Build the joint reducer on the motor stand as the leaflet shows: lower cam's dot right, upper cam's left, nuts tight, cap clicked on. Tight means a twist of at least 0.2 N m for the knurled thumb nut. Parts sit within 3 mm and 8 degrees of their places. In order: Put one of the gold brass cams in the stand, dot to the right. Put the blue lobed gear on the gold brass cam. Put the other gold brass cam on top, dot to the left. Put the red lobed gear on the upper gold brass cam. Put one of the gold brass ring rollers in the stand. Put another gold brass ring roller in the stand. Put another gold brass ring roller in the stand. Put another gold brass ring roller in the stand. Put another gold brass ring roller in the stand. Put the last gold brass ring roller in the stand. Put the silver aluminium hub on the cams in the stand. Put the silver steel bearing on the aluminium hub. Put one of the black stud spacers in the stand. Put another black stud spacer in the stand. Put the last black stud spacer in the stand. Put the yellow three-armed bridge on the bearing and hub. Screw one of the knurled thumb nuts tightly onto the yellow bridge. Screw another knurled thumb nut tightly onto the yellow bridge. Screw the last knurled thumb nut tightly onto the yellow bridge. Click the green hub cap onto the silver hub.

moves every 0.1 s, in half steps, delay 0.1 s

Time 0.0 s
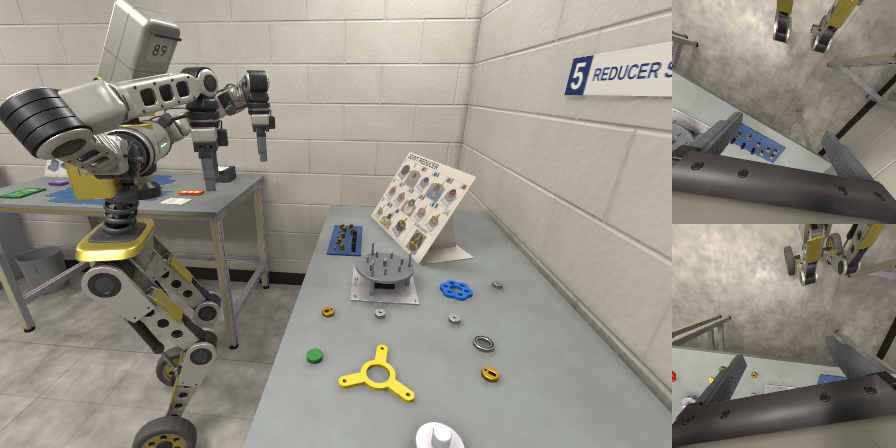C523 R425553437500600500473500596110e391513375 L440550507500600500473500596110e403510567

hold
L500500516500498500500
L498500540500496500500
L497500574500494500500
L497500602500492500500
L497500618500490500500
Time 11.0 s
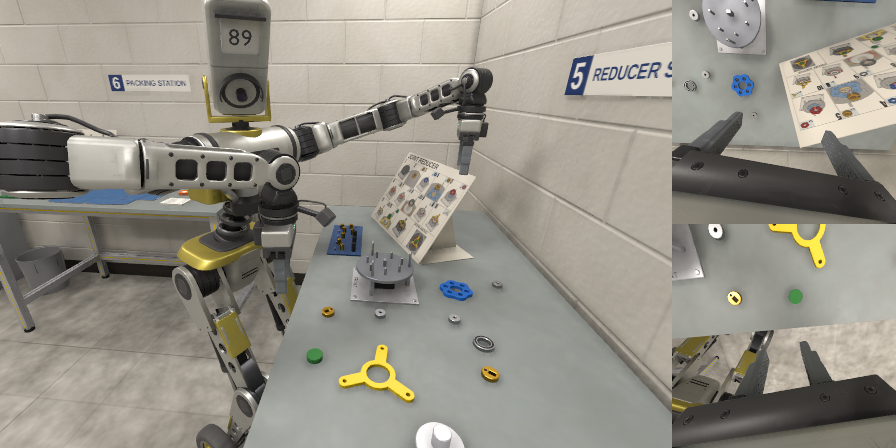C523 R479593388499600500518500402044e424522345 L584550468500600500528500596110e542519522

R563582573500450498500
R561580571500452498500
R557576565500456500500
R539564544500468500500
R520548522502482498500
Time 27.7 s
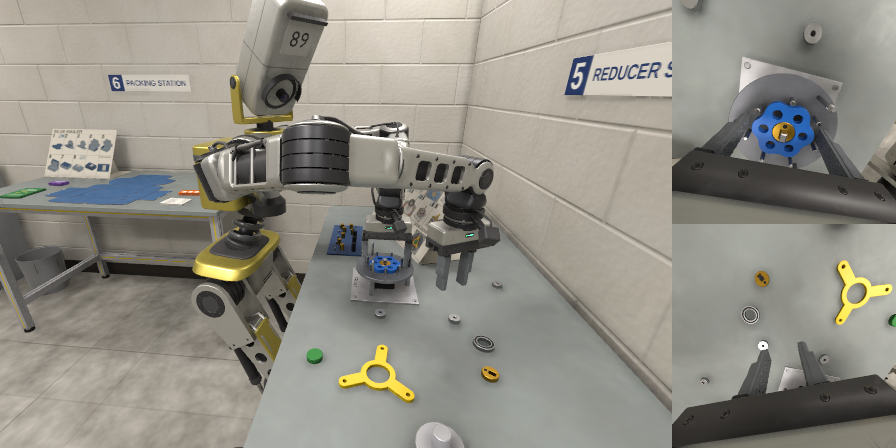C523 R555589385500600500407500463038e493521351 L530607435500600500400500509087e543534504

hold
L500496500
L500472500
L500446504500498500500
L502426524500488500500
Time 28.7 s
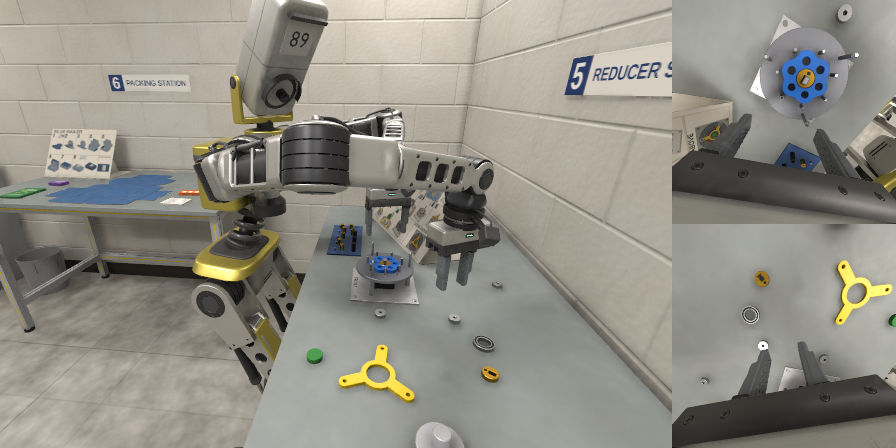C523 R555589385500600500407500463038e493521351 L534593464500600500405500468086e540526531

L511548608500452500500e465520606
L509570590500460500500e469534582
L507566564502474502500
L504548538502484502500
L502526516
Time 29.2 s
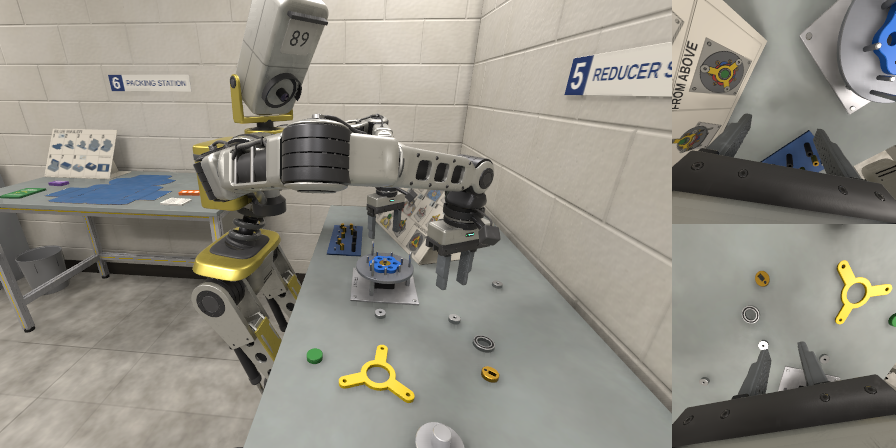C523 R555589385500600500407500463038e493521351 L536606481500600500417499444086e533533551

hold
L500500500
hold
B499500501
B495500511
B488500528
B480499545
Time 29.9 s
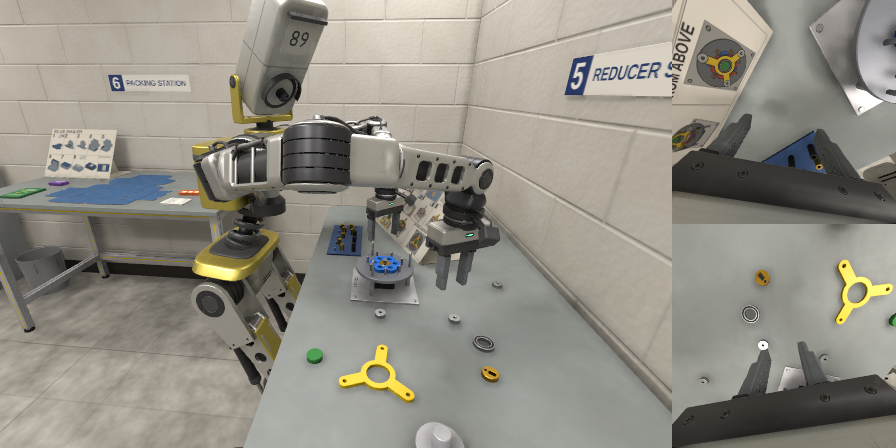C523 R556589390500600500409500460038e495521354 L533607486499600500420500440086e527533555

R500498504 L498500504 B475499555
B475499556
B479499548
B486499533
L502500498 B494500514
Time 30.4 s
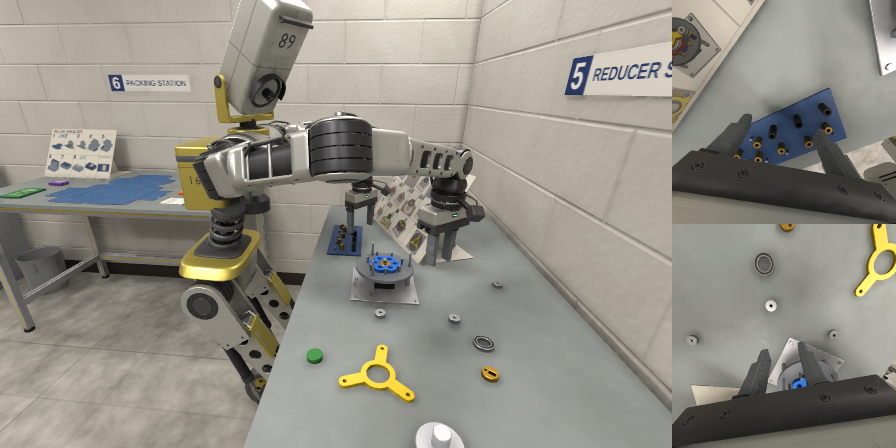C523 R556589412500600500417500444038e502521366 L516607503500600500432500427086e496533570

R500502496
L502500498
hold
hold
hold
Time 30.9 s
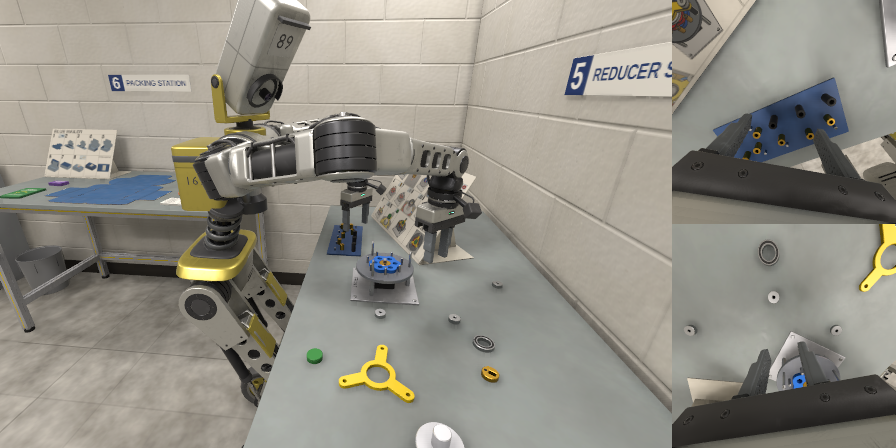C523 R555589413500600500417500444038e502521366 L515607503500600500432500426086e496533570

hold
R506510480500492500506 L484502510500508500460
R511522454500482500500 L468506522500518500460
R519536428500472500500 L452510535500524500460
R525546410500464500500 L446514539500528500473
R527550402500460500500 L462522526500520500500
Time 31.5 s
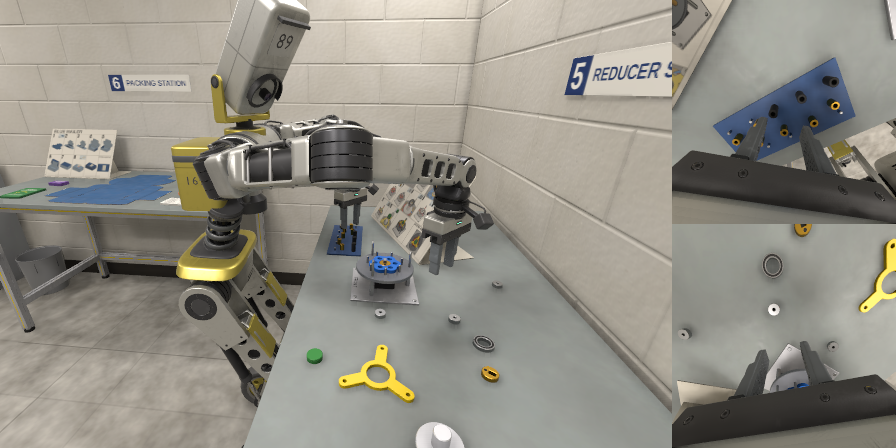C523 R559594402500600500428500431044e500526361 L507609509500600500423500436029e489535577

R529550398500458500500 L484526512500508500500
R531552396500456500500 L496518504
R529552398500458498500
R527548402500460498500
R525546410500462500500
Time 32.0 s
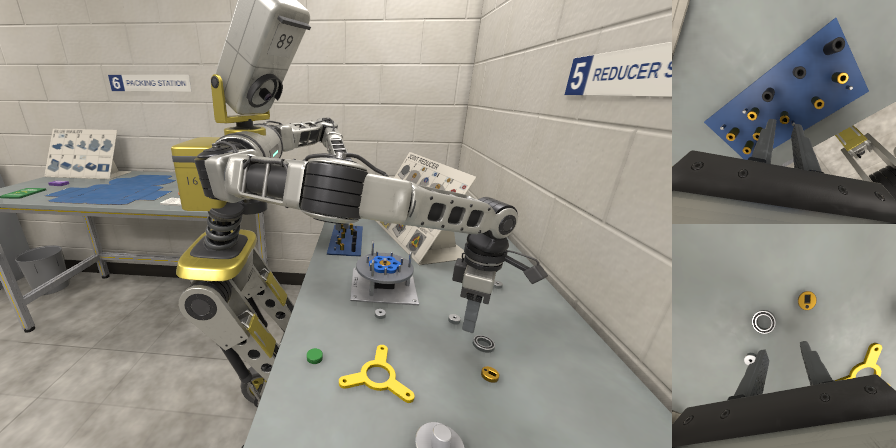C523 R566608374500600501459500409044e499536358 L504613512500600500419500442023e487537579

R519542440498474500500
R510534470498486498500
R504520492
hold
hold
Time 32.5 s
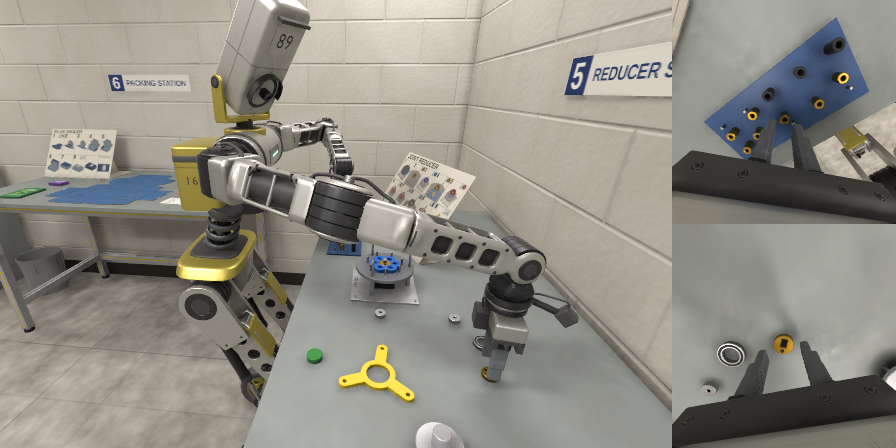C523 R570617362500600500475500403044e501542361 L504613512500600500419500441023e487537579

hold
hold
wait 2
R502510498
R504520496
R504522498
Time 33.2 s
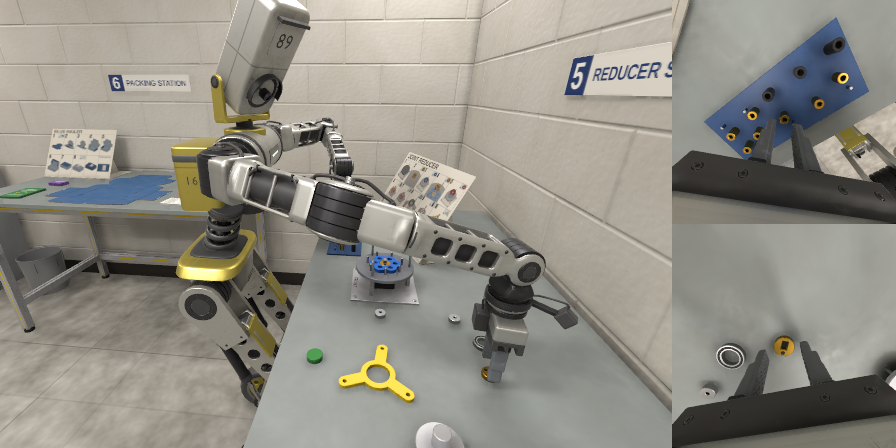C523 R570619362500600500475500403044e501543361 L504613512500600500419500441023e487537579

R502518498
R500510500
hold
hold
R500500500500500500474
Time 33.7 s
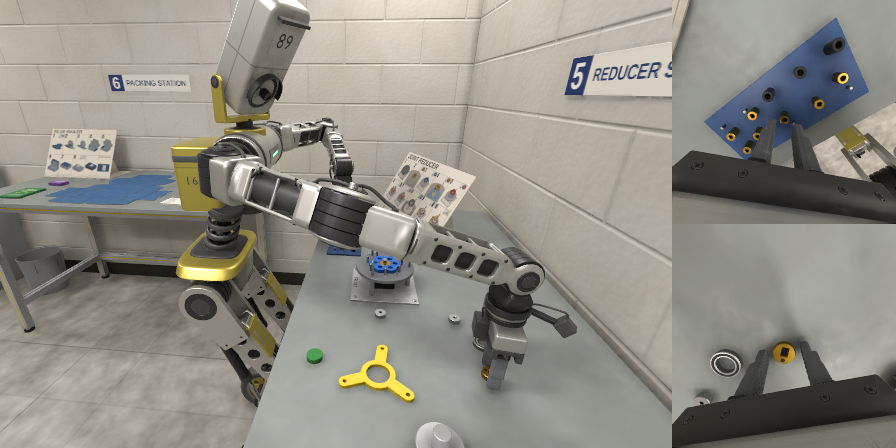C523 R570622362500600500475500403044e502544362 L504613512500600500419500441023e487537579

hold
hold
hold
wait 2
R496480508500502500500
R488458524500508500500
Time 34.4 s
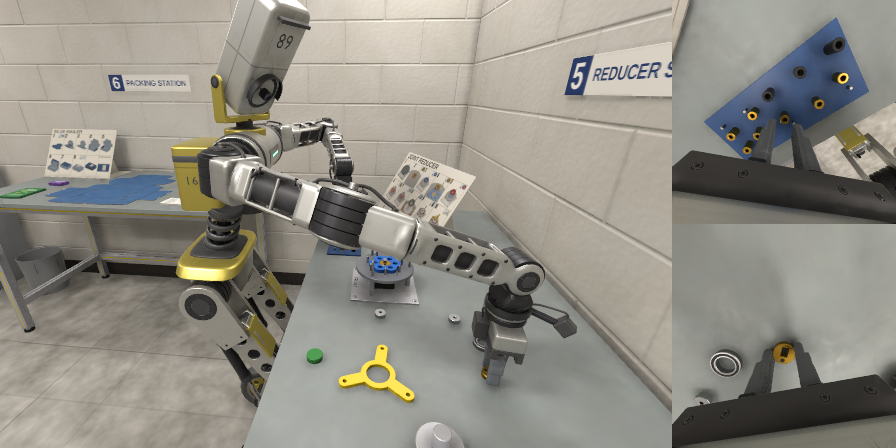C523 R570619363500600500474500404028e501543362 L504613512500600500419500441023e487537579

R473448552500520500500e478452472 Le498500500
R457450581500530500500
R449450595500534502500
R449450599502536502500
R449450599502536502500
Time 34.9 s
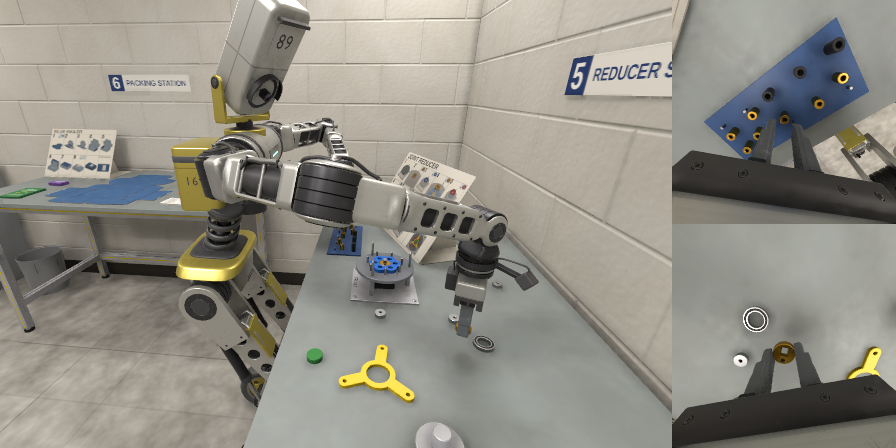C523 R559606383500600500450500413028e495532355 L504613512500600500419500441023e487537579

R449448599500538502500
R449448601500538500500e504462512
R449450601500536500500e510462520
R447460603502536502500e516466528
R445470607502538502500
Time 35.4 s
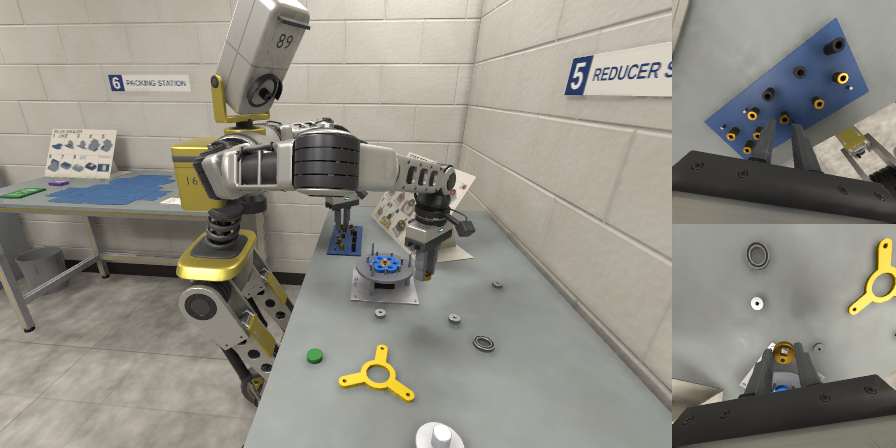C523 R545593411500600500424500435028e497522359 L504613512500600500419500441023e487537579

R445480607500540500500
R445492605500538500500
R453510591502532502500
R465528568502526502500
R480538538502516500500
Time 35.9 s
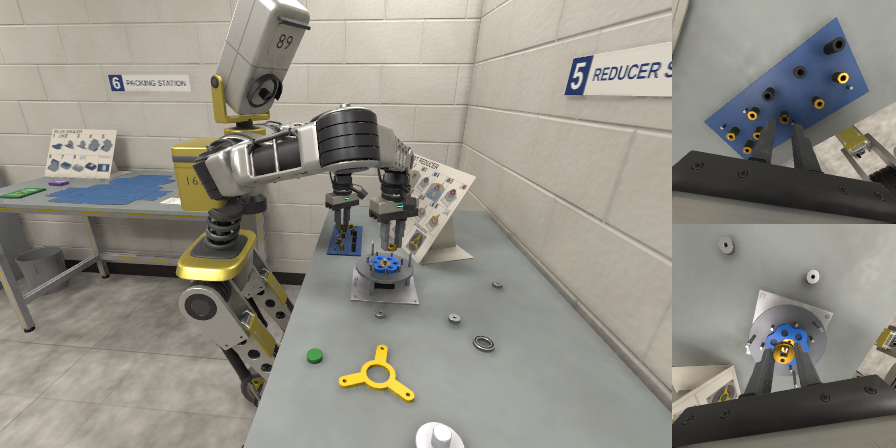C523 R531595437500600500407500464028e505518372 L504613512500600500419500441023e487537579

R494538512
R500524500
R502508500500500500500
hold
hold
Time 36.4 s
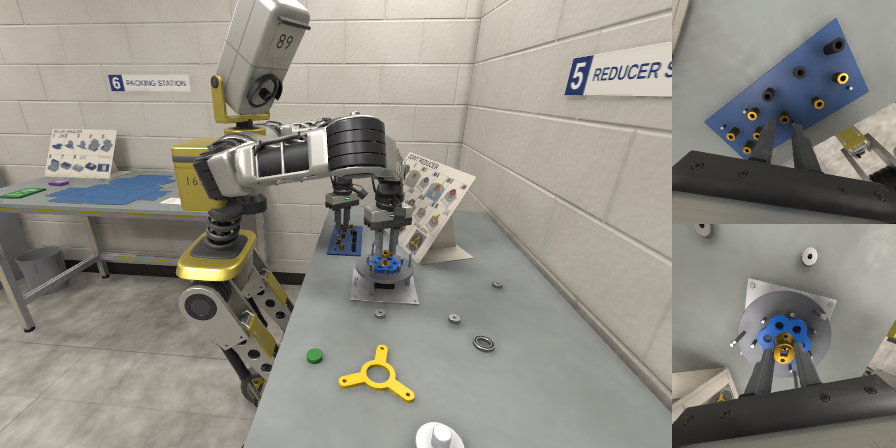C523 R531599437500600500406500465028e507521373 L504613512500600500419500441023e487537579

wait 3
R500508500
R500516500500502500500
R500516500
R500512500
R498512500
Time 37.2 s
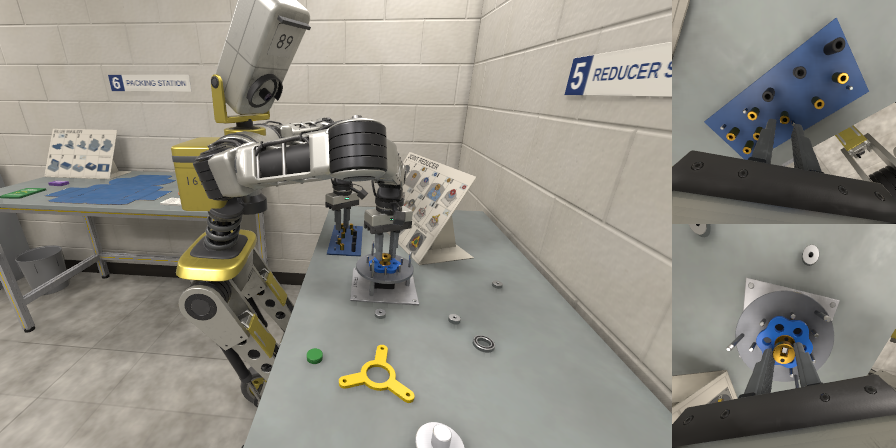C523 R531602437500600500406500466028e507522374 L504613512500600500419500441023e487537579

R500514500
R500508500
R500502500
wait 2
R500502500500500500515
R500502500500500500510
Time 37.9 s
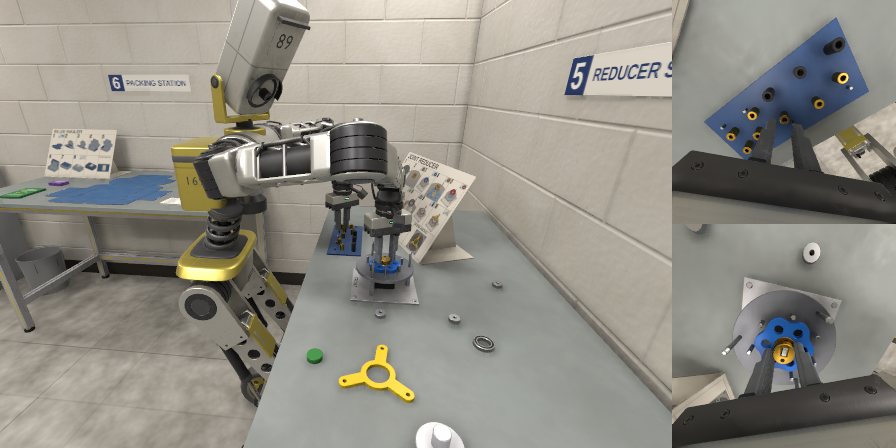C523 R531604437500600500406500466043e507523374 L504613512500600500419500441023e487537579

hold
hold
R500486500
R500460500
R496442482500498500500
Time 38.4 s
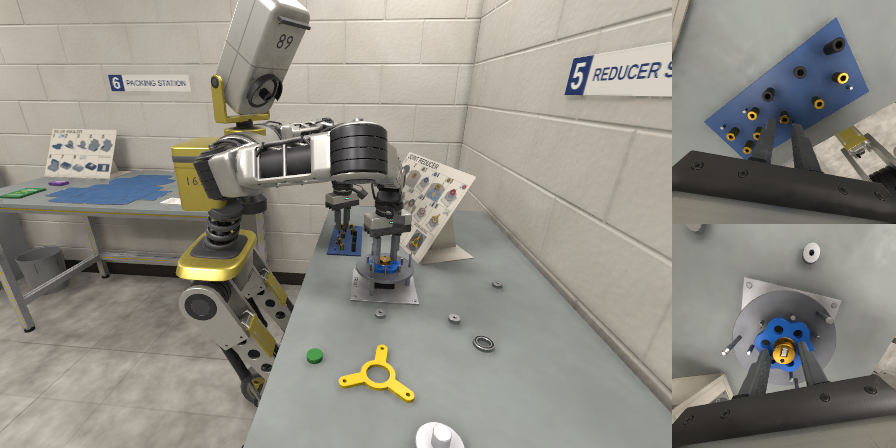C523 R531600437500600500406500465038e507521373 L504613512500600500419500441023e487537579

R487438450498496500500e461468452
R479454416500492500540e441478427
R473484392500488500540
R469506380500488502537
R468514378500488502500
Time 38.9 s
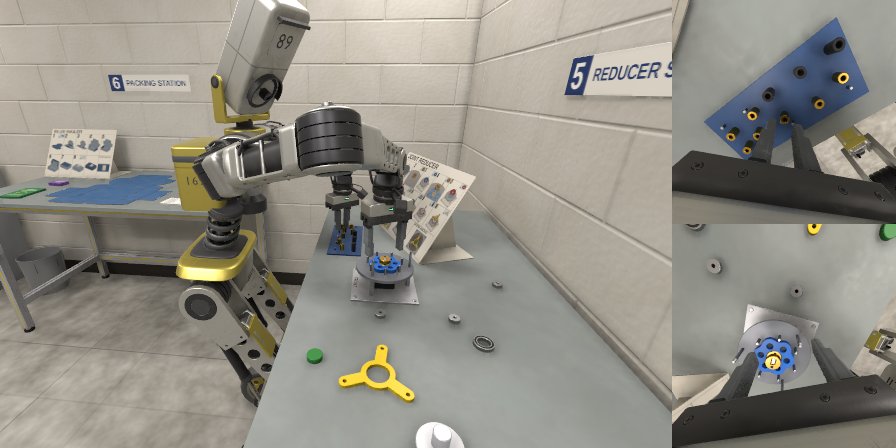C523 R525591414500600501409500458096e490520353 L504613512500600500419500441023e487537579

R468516376498488500500
R468522378498488500500
R468526378498488500500
R471528380498488500500
R470528378498490502500
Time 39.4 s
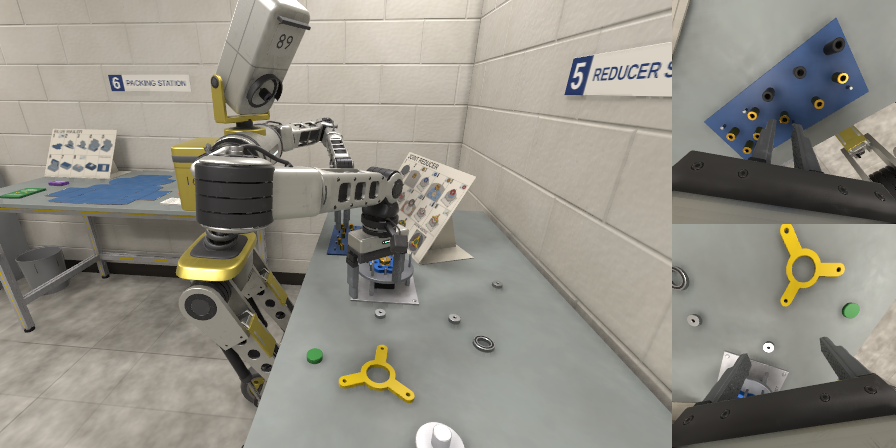C523 R518596385501600501414501449096e461533336 L504613512500600500419500441023e487537579

R470528378498490502500
R468528378500488500500
R468528378498488500500
R470528378498488500500
R470526378498488500500
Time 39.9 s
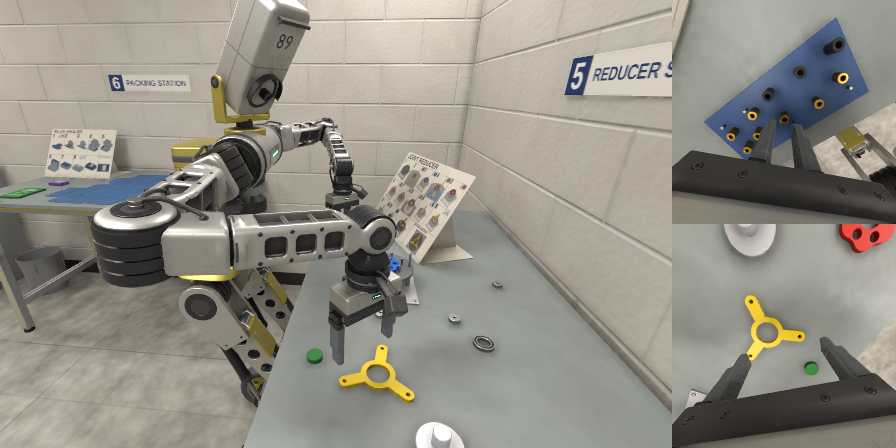C523 R509605349500600501421500439096e438543333 L504613512500600500419500441023e487537579

R470526378498488500500e458522507
R470526378498488500500
R471528380498490500500
R471528384498490500500
R477526406498490500500
